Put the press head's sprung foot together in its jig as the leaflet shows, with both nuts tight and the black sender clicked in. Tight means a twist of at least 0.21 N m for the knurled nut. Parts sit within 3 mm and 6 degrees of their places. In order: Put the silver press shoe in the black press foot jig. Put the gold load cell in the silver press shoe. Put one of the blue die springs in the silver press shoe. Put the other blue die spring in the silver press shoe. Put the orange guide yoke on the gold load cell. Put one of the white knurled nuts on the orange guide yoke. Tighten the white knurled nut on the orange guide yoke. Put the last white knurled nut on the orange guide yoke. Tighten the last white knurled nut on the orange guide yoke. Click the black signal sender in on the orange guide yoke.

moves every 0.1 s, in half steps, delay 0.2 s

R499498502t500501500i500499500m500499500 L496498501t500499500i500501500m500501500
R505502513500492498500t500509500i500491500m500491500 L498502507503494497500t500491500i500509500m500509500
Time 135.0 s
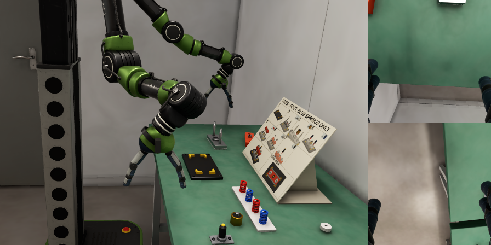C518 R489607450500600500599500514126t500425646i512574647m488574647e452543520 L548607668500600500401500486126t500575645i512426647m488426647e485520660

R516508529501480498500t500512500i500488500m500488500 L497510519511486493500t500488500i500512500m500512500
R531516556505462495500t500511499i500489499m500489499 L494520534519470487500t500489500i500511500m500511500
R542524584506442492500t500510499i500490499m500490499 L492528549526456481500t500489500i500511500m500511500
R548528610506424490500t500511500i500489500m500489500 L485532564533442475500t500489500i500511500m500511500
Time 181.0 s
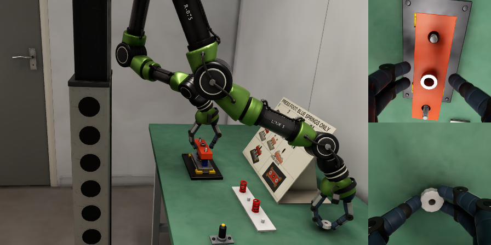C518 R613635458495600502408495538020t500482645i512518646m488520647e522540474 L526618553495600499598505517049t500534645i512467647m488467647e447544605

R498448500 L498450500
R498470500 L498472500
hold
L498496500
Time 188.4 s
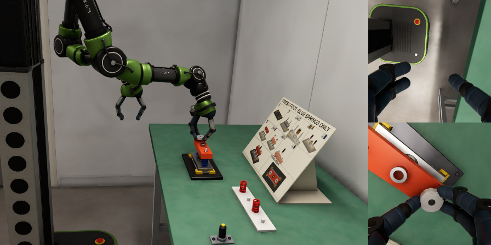C518 R524615565495600505426493566019t500482645i512518646m488519646e440540533 L449606590495600499599505516049t500534645i512467647m488467647e369543642

R496502499497646503500
R496502499498646502500
R496502499498646502500i500490497
R496502499498646502500
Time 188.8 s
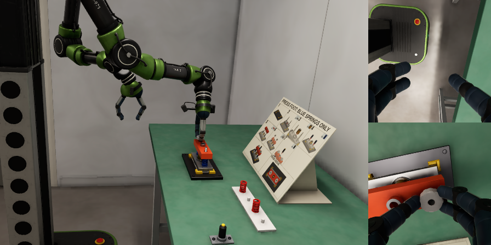C518 R524615565501600506505494600019t500482645i512518646m488519646e452534539 L449606590495600499599505516049t500534645i512467647m488467647e369543642

R496502499498646502500
R496502501500646502500
R496502501500646502500
R496502501500646502500
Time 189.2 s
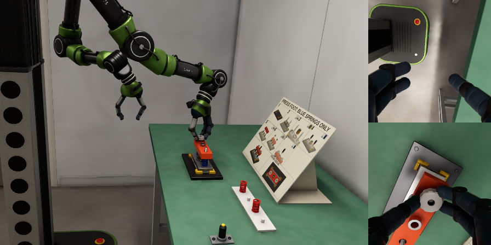C518 R523615565505600503580494560019t500482645i512517646m488519646e462527540 L449606590495600499599505516049t500534645i512467647m488467647e368543642

R496502501502646502500
R498502500502646500500
R498502502502646500500
R498502502502646500500
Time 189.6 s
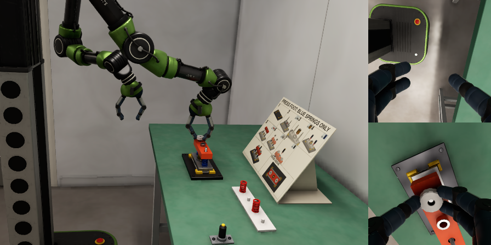C518 R523615566505600498597494476019t500482645i512517646m488519646e461530534 L449606590495600499599505516049t500534645i512467647m488467647e368543643

R498502500502646500500
R500502500502646500500
R500502500502646500500
R500502500502644500500
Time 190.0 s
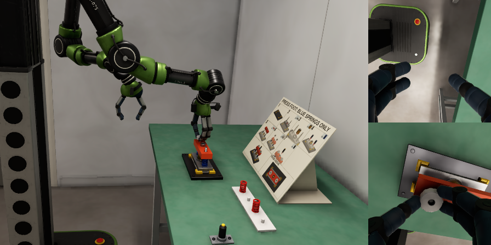C518 R524615566502600494543494410020t500482645i512518646m488519646e450537528 L449606590495600499599505516049t500534645i512467647m488467647e368543643

R500502498502640498500t500513496i500492498m500488496
R500502498502624498500t500505498i500497499m500495498
R500502500502606498500t500499500i500501500m500501500
R500502500502570498500t500498500i500502500m500502500
